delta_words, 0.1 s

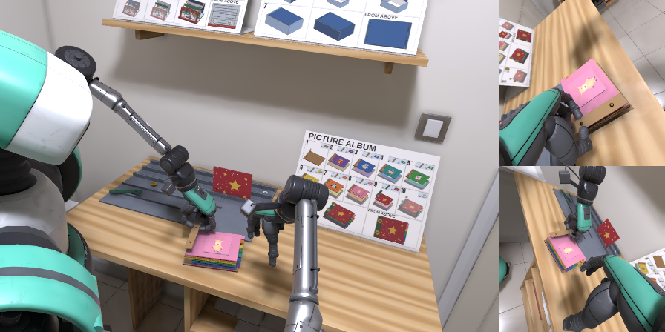R 70 512 615, 0 100 -2, -39 2 92, 86, tips 15 -4 124, 24 97 126, 6 97 125, -10 41 66, -21 39 60. L -107 627 806, -21 98 4, -97 -21 9, 6, tips 18 -32 106, 18 -61 109, 6 -45 63, -10 -43 56, -22 -42 51. Base. Camera 679, 3 45 89, 100 -8 0

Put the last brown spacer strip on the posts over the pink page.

R right 0 close 1t500500500i500500500m500500500r500500500l501500500 L down 1 away 2 tipaway 0 close 6t501491494i501509497m500500500r500500500l500500500 B500500500
